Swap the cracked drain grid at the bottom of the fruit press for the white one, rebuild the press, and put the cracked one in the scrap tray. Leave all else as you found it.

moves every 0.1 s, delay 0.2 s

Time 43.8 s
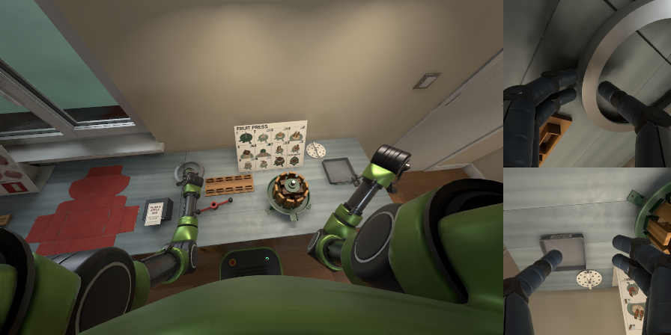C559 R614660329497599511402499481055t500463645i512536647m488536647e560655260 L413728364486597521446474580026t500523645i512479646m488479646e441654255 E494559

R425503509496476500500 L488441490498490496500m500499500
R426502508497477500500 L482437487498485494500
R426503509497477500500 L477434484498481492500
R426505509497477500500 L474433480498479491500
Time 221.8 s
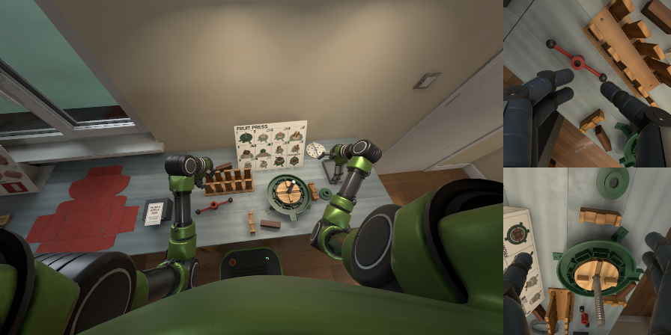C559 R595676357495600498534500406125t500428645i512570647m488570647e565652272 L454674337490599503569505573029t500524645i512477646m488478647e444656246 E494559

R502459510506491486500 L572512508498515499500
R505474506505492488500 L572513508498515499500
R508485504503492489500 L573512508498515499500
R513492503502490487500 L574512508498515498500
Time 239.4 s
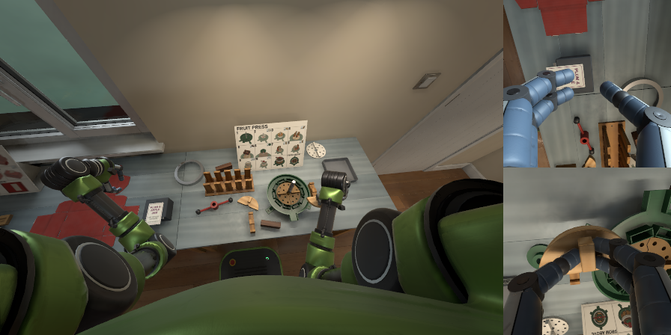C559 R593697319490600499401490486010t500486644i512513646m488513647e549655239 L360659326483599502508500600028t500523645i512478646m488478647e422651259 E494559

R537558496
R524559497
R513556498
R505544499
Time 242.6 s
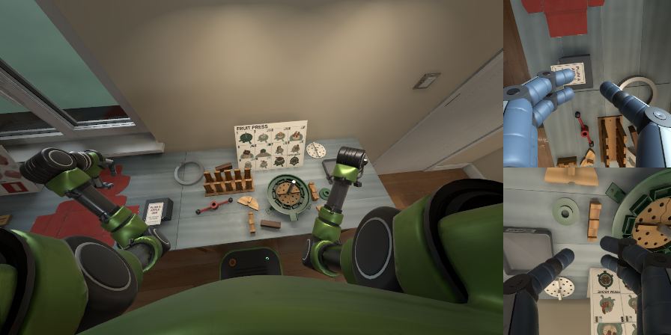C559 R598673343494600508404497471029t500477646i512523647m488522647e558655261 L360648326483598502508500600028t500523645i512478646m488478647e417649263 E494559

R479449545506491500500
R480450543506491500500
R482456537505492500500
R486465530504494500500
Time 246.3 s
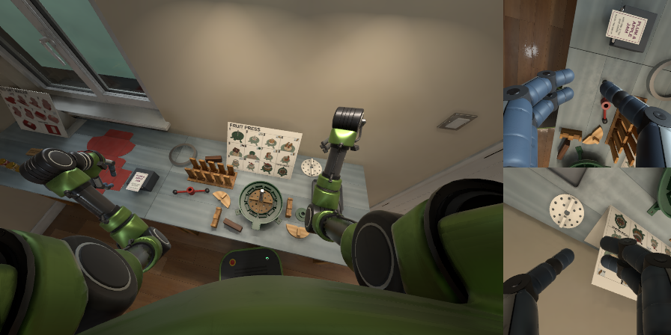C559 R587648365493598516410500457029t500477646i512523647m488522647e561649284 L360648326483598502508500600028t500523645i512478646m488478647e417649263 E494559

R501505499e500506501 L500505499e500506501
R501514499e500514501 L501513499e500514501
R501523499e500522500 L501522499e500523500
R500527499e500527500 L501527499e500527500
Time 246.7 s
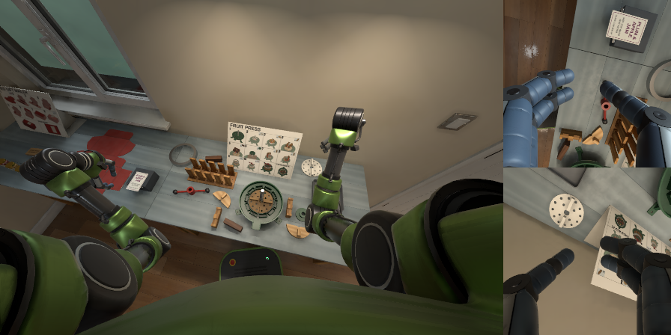C559 R587648365493598516410500457029t500477646i512523647m488522647e561649284 L360649326483598502508500600028t500523645i512478646m488478647e417649263 E494559

R500525499e500527501 L500525499e499527501
R500518499e500520502 L500518499e499520501
hold
hold
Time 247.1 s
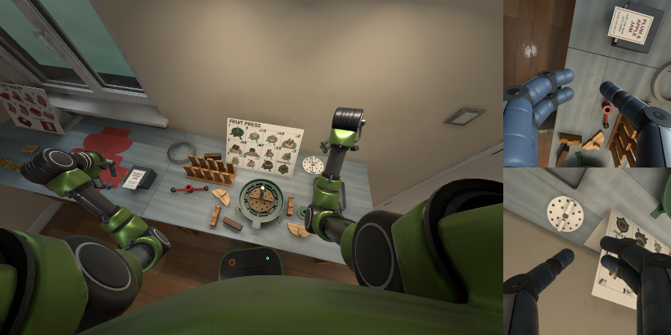C559 R587648365493598516410500457029t500477646i512523647m488522647e561649284 L360648326483599502508500600028t500523645i512478646m488478647e417649263 E494559

hold
hold
R490506493499496500500t500502500i500499500m500499500 Lt500506500i500495500m500495500
R479513487498491500500t500505498i500496499m500496499 L501500499t500508500i500493500m500492500
R465521478497486500500t500502500i500497500m500497500
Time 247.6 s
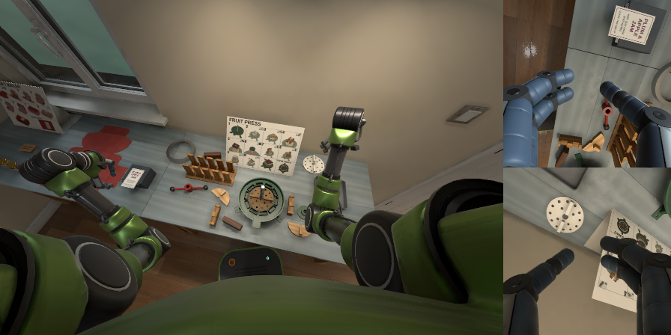C559 R587648365493598516410500457029t500477646i512523647m488522647e561649284 L360648326483598502508500600028t500523645i512478646m488478647e417649263 E494559

R456526471496482500500t500505499i500496499m500496499
R450529467496479499500t500499500i500500501m500499500
R448531464496478499500t500499500m500501500
R447531464496477499500i500501500m500501500
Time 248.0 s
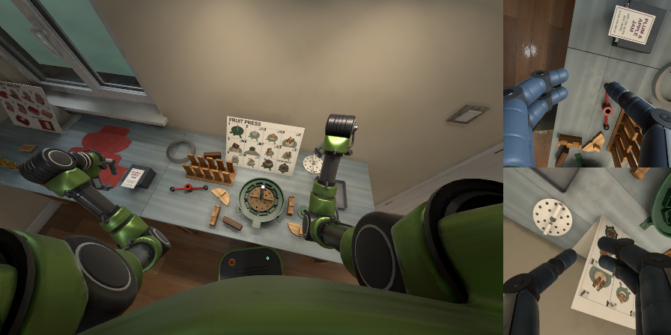C559 R577654359491599511417499445021t500481645i512519646m488519646e557653273 L360648326483598502508500600043t500531645i512471646m488470647e417649263 E494559

R445531465495477499500
R445531466495477499500
R445532466495477499500
R446533465496477499500
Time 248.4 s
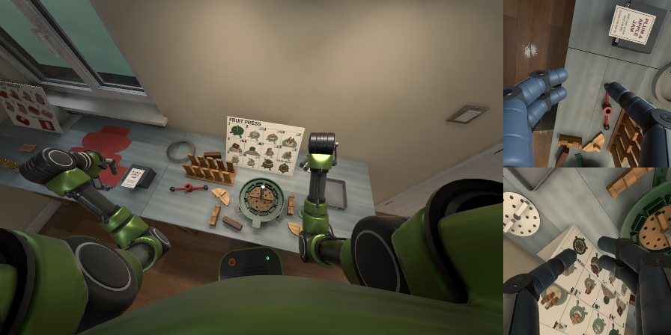C559 R560664349491600505433498426023t500480645i512520646m488520646e553655259 L360648326483599502508500600043t500531645i512471646m488470647e417649263 E494559

R447534464496478498500
R449534464496478498500
R451536466496479498500
R453540469496480498500
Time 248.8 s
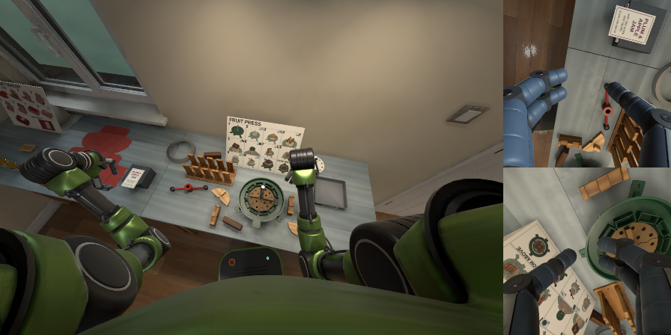C559 R543675338494600498452495412023t500479645i512520646m488520646e554656246 L360648326483599502508500600043t500531645i512471646m488470647e417649263 E494559

R457545473497482498500
R467550479498486499500
R478553485499490500500
R489548491
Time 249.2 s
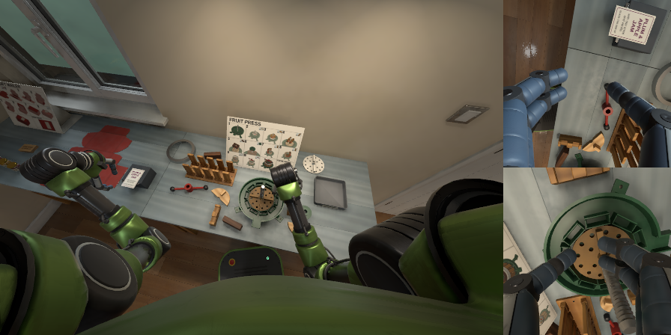C559 R528687329498600493472493404023t500479645i512520646m488520646e558655240 L360648326483599502508500600043t500531645i512471646m488470647e417649263 E494559

R496540495
R499526498
R501514499
R501505499500500500500
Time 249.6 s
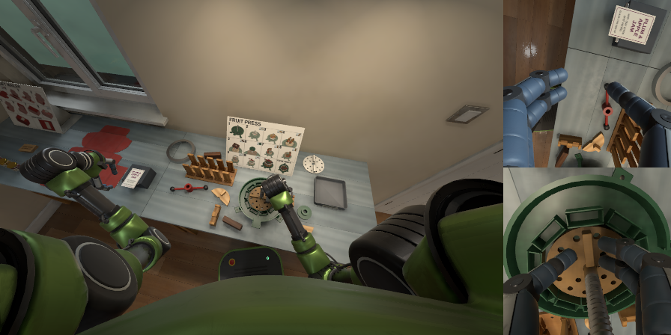C559 R524702326498600492478492403024t500479645i512520646m488520646e560655237 L360648326483599502508500600043t500531645i512471646m488470647e417649263 E494559

hold
hold
hold
R500501498t500504500i500496500m500496500
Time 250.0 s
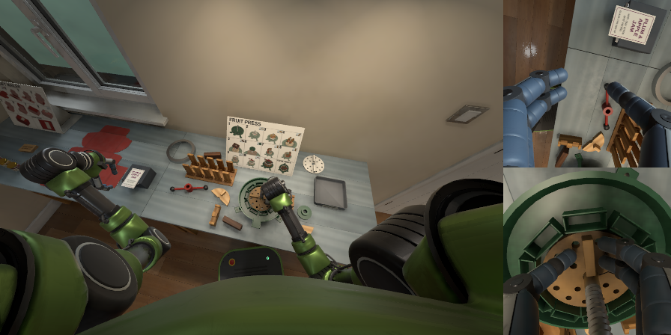C559 R524704326499600492478492403024t500479645i512520646m488520646e560655237 L360648326483599502508500600043t500531645i512471646m488470647e417649263 E494559

R499501498500500501500
Rt500504500i500496500m500496500
R500501498t500504500i500496500m500495500
Rt500504500i500496500
Rt500504500i500496500m500496500
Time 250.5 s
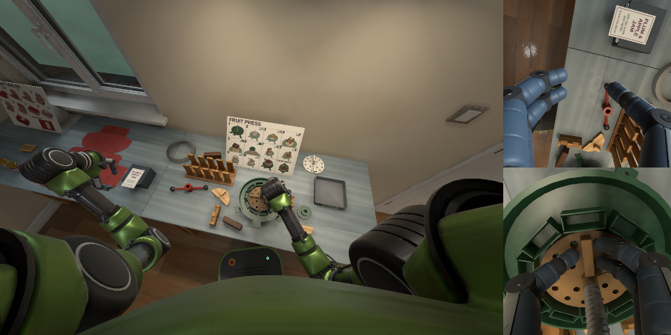C559 R523704326498600492478491403016t500483645i512516646m488516646e560655237 L360648326483599502508500600043t500531645i512471646m488470647e417649263 E494559

Rt500504500i500496500m500495500
Rt500499500i500496500m500498500
Rt500504498i500497499m500497499
Rt500514494i500490496m500490496
R501498499t500523488i500484492m500483492
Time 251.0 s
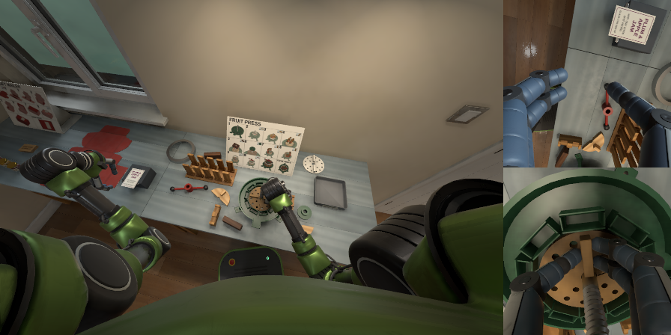C559 R523705326498600492478491403010t500486645i512512647m488512647e560655237 L360648326483599502508500600043t500531645i512471646m488470647e417649263 E494559

R500495499t500524487i500482491m500482491
R500485499m500481491
R500475499t500522488i500482491
R500466499
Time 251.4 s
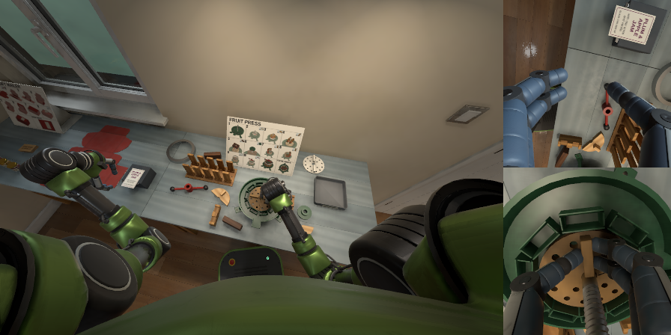C559 R523703325498600492478491403006t500489644i512511646m488512646e560655236 L360648326483599502508500600043t500531645i512471646m488470647e417649263 E494559

R501461499
R500458499
R500457499
R500458499
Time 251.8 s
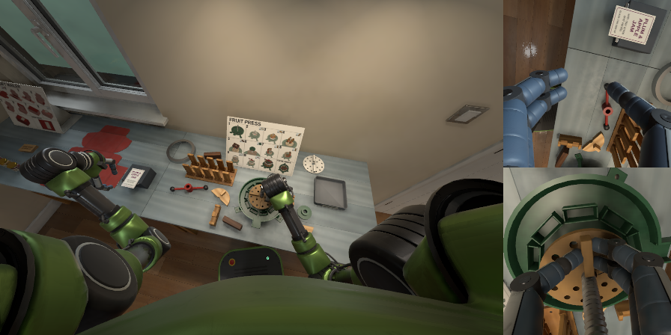C559 R523693325498600492478491403006t500489644i512511646m488512646e560655238 L360648326483599502508500600043t500531645i512471646m488470647e417649263 E494559

R500459499
R501459499
R501458500
R502457500
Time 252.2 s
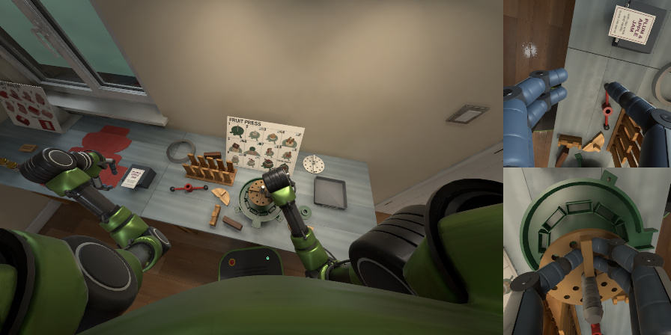C559 R523680325498600492478492403006t500489644i512511646m488512646e558655242 L360648326483599502508500600043t500531645i512471646m488470647e417649263 E494559

R502457500
R500457499
R494458498
R479466496
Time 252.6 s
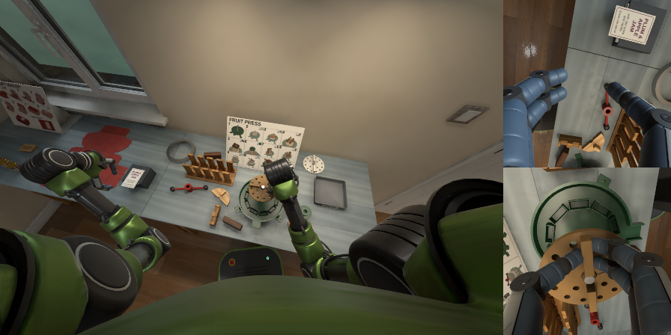C559 R523667326498600492478492403006t500489644i512511646m488512646e554656248 L360648326483599502508500600043t500531645i512471646m488470647e417649263 E494559

R463478495
R447496494
R437511494
R433523493t500521489m500480490
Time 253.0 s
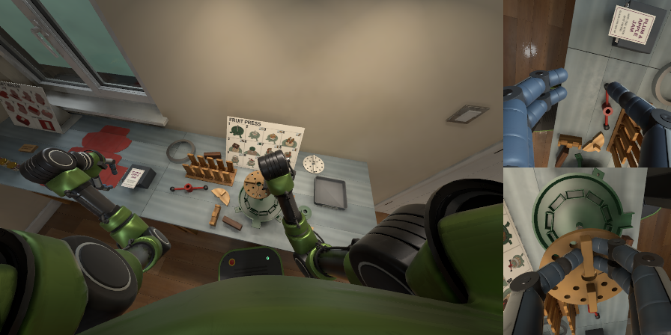C559 R514659325498600492478492403006t500489644i512511646m488512646e549655256 L360648326483598502508500600043t500531645i512471646m488470647e417649263 E494559

R432530492
R433532492
R434533492
R434534493
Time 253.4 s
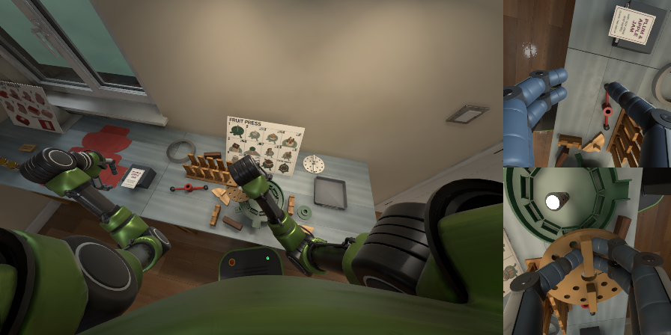C559 R493667323499600491478491403006t500489644i512511646m488511646e543655259 L360648326483599502508500600043t500531645i512471646m488470647e417649263 E494559

R433535493
R432535493
R432536494
R433537494
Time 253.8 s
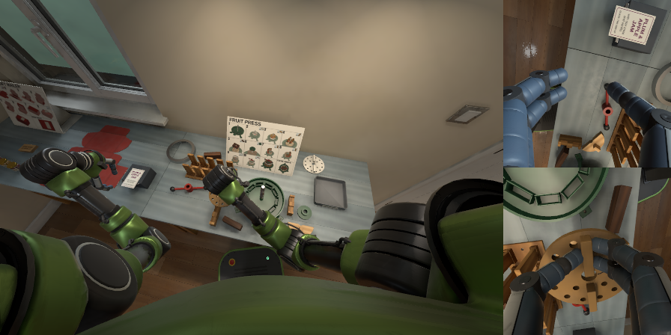C559 R472677321499600491478491403006t500489644i512511646m488511646e534653263 L360648326483598502508500600043t500531645i512471646m488470647e417649263 E494559

R435539494
R439542494
R444547494
R452553495
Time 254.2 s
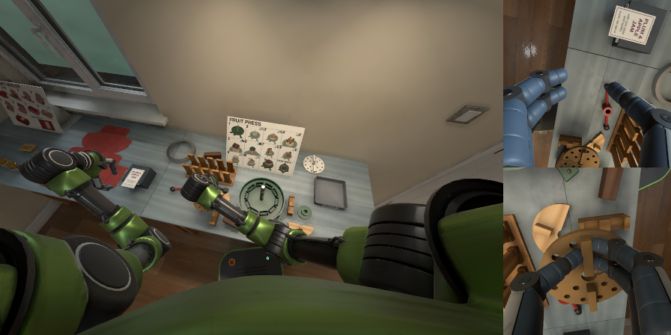C559 R451690320499600491478491403006t500489644i512511646m488511646e523649266 L360648326483598502508500600043t500531645i512471646m488470647e418649263 E494559

R460559496
R473559497
R484555498500500501500
R493544499
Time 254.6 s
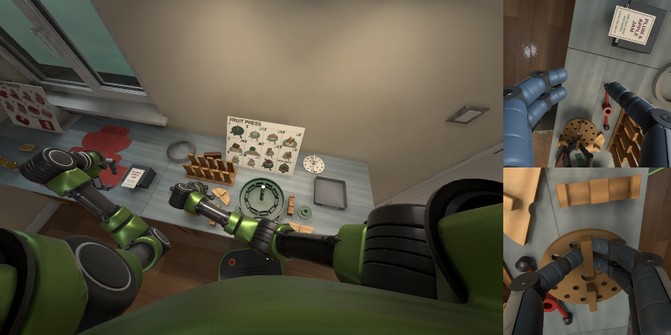C559 R437707319499600491478491403006t500489644i512511646m488512646e512644269 L360648326483599502508500600043t500531645i512471646m488470647e418649263 E494559

R498532500
R501518500
hold
hold
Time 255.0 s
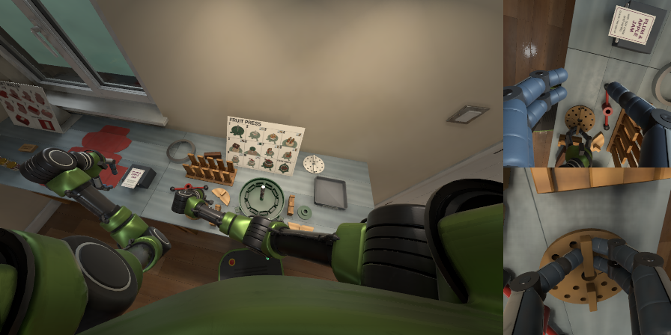C559 R435719318499600491478491403006t500489644i512511646m488511646e509641270 L360648326483599502508500600043t500531645i512471646m488470647e418649263 E494559

R502501499
hold
hold
hold
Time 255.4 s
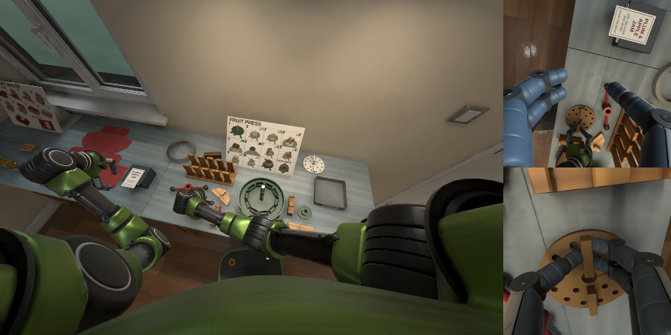C559 R435720318498600491478491403006t500489644i512511646m488511646e509642270 L360648326483599502508500600043t500531645i512471646m488470647e418649263 E494559

hold
Rt500511495i500490496m500489495
R500498499t500501500i500499500m500499500
Rt500499500i500501500m500501500
Rt500498500i500503500m500503500 L501499499
R501497500t500497500i500504500m500504500
R501494500t500492500i500508500m500509500
R502485500t500486500i500512500m500512500
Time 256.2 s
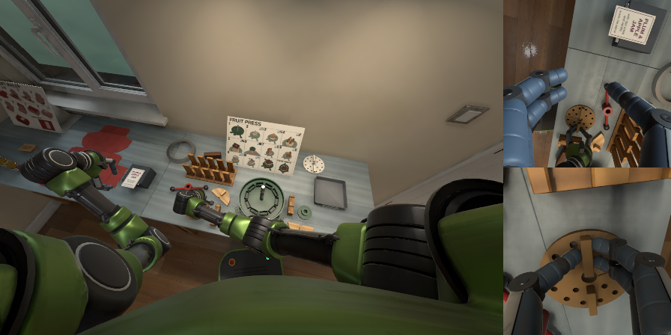C559 R435720318498600491478491403011t500486645i512514646m488514646e509641270 L360648326483599502508500600043t500531645i512471646m488470647e418649263 E494559

R502474500t500489501
R505460502501501500500
R510450504500503500500
R521445508500506500500
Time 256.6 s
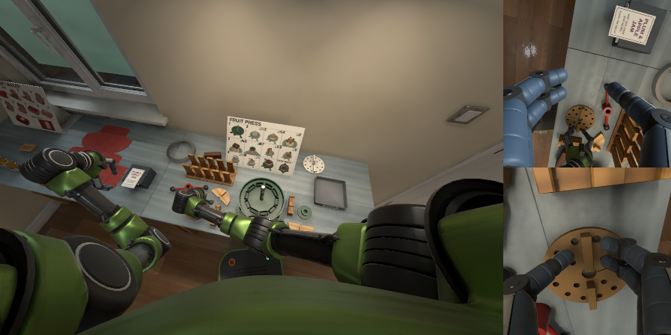C559 R435715319498600492478491403034t500474645i512525646m488525646e510643270 L360648326483599502508500600043t500531645i512471646m488470647e418649263 E494559

R533445512500509500500
R545452516500512500500
R555462520500515499500
R562472522499516499500
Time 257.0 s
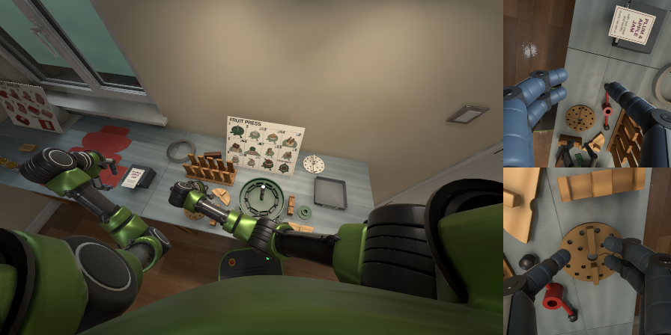C559 R442698322497600492472492404037t500473646i512526646m488526646e516646269 L360648326483599502508500600043t500531645i512471646m488470647e418649263 E494559

R566480524500518499500
R568487525500518499500
R569492525500519499500
R570496524500519499500
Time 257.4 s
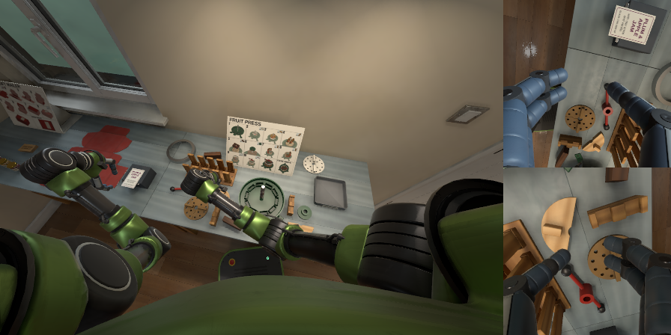C559 R460689329496600493456491411037t500473646i512526646m488526646e526649269 L360648326483599502508500600043t500531645i512471646m488470647e417649263 E494559

R570499522500519500500
R570501521500518500500
R570502521500518500500
R569503523500518499500
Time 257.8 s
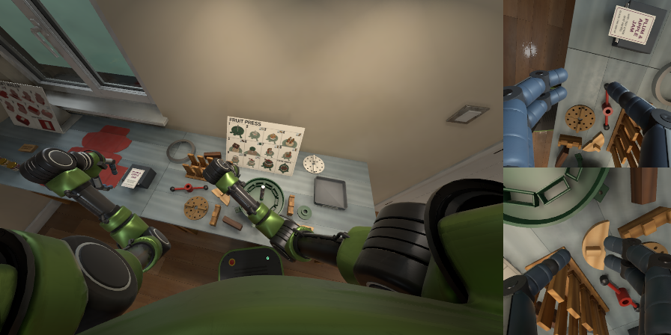C559 R481688336494600493439491422037t500473646i512526646m488526646e535652268 L360648326483599502508500600043t500531645i512471646m488470647e417649263 E494559

R569503525500519499500
R570503525500519499500
R571503524500519499500
R571503523501518499500
